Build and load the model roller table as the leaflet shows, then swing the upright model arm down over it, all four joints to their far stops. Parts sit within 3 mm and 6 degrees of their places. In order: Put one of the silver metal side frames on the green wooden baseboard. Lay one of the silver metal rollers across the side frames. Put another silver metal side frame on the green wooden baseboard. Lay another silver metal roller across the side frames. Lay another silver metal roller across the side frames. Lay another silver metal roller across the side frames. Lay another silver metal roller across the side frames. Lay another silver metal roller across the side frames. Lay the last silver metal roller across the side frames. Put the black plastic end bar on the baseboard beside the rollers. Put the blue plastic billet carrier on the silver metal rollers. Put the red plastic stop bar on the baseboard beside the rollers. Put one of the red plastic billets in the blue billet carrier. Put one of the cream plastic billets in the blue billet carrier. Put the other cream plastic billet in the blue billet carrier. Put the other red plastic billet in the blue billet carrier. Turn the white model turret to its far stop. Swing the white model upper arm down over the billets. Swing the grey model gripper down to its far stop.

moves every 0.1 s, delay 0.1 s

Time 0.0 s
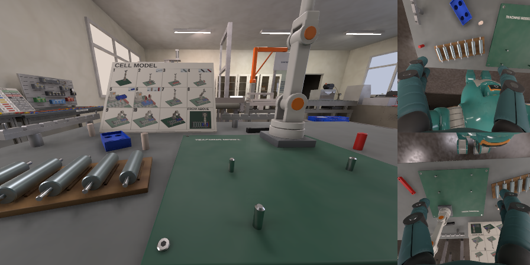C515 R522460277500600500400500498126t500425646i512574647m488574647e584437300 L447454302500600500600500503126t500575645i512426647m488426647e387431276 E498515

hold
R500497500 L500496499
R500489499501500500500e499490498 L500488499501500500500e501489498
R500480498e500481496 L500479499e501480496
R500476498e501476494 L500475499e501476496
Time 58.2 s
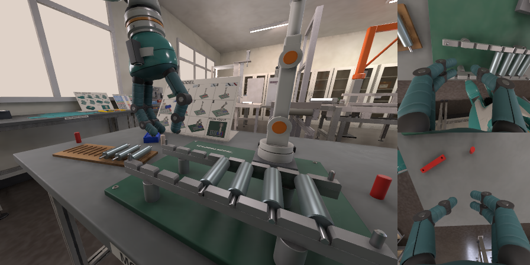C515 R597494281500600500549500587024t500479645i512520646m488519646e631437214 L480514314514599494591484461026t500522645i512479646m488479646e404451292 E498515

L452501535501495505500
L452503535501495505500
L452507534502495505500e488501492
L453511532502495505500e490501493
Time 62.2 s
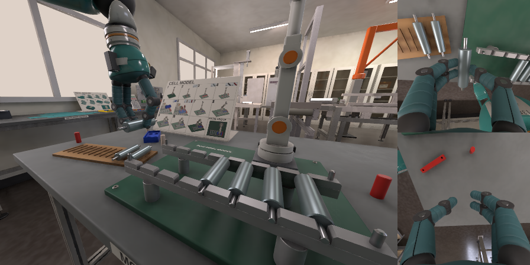C515 R597493281500600500549500587024t500479645i512520646m488519646e631437214 L469514322512599494591486461015t500517644i512484646m488484645e396452288 E498515

L549506465497505495500e521502513
L546511467498505495500e523504513
L541516470498504496500e523508513
L531517477499503496500
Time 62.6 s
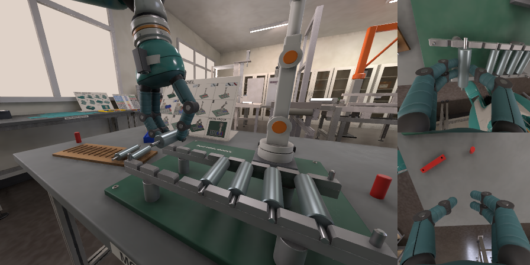C515 R597493281500600500549500587024t500479645i512520646m488519646e631437214 L489518307518598490587479455015t500517644i512484646m488484645e405453294 E498515

L521514485499502497500
L511507493
hold
hold
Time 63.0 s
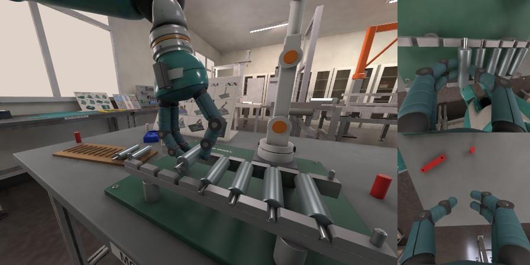C515 R597493281500600500549500587024t500479645i512520646m488519646e631437214 L497523302521597489585476454015t500517644i512484646m488484645e412456297 E498515

hold
hold
L500500500500501500500
L500502500
L500504499
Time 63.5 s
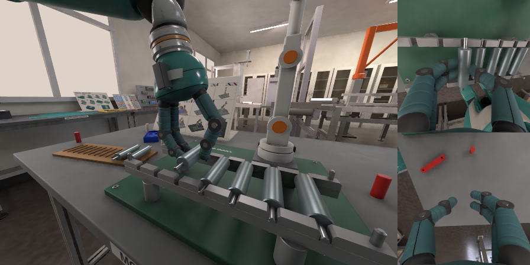C515 R597493281500600500549500587024t500479645i512520646m488519646e631437214 L497523302521597488585476453015t500517644i512484646m488484645e412457297 E498515

L499506498
L499506499
L500505499
L500505499
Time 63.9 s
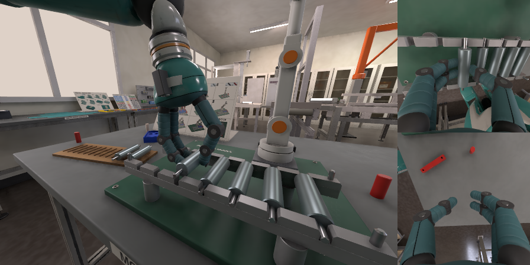C515 R597493281500600500549500587024t500479645i512520646m488519646e631437214 L497525301521597488585476453015t500517644i512484646m488484645e412458297 E498515

L500505499
L500505500
L500505500
hold
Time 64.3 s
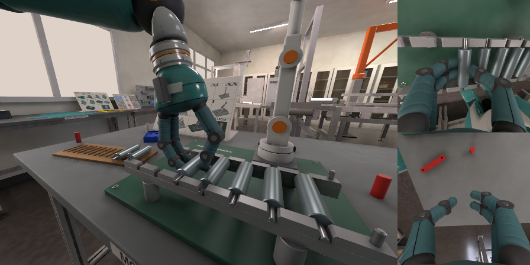C515 R597493281500600500549500587024t500479645i512520646m488519646e631437214 L497527301521597488585476453015t500517644i512484646m488484645e412459297 E498515

hold
hold
L499500501t500489496i500509497m500509497
Lt500499500i500501500m500501500
L499500502t500501500i500499500m500499500
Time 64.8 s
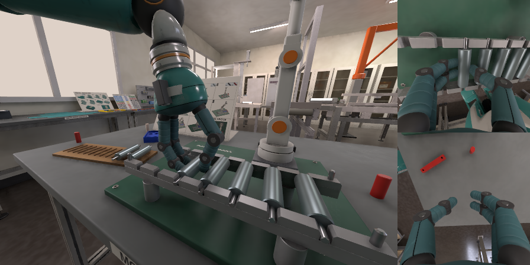C515 R597493281500600500549500587024t500479645i512520646m488519646e631437214 L497528301521597488585476453016t500517644i512484646m488484646e412459297 E498515

L498499501t500502500i500497500m500497500
L498493501t500502499i500496500m500496500
L498487501
L498483502t500501499
